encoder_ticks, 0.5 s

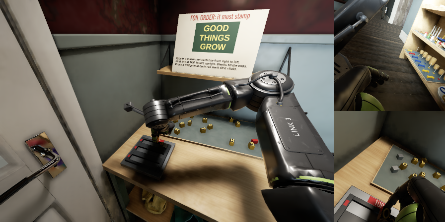R joints 117 40 -112 117 69 -88 128, 493 -182 921, 15 14 -98, 68 -73 0, 9, tips 16 30 124, 17 63 125, 6 45 62, -10 43 56, -22 42 50. L joints 20 0 128 35 62 67 35, -62 380 401, -65 51 -56, 66 75 -7, 96, tips 15 12 123, 21 -106 124, 4 -106 125, -13 -107 122, -28 -104 102. Torso joints 304. Base. Head -26 31. Camera 102 -40 1297, 77 -38 -51, -44 -90 0
3374,2501,769,3380,2832,1046,3500,9,16,30,124,17,63,125,6,45,62,-10,43,56,-22,42,50,2278,2045,3502,2447,2753,2811,2448,96,15,12,123,21,-106,124,4,-106,125,-13,-107,122,-28,-104,102,304,0,0,2048,1753,2397

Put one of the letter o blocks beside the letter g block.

3348,2493,760,3386,2811,1040,3544,0,19,54,115,20,40,116,6,44,63,-11,44,55,-21,42,50,2278,2045,3502,2447,2753,2811,2448,96,15,12,123,21,-106,124,4,-106,125,-13,-107,122,-28,-104,102,304,0,0,2048,1753,2397
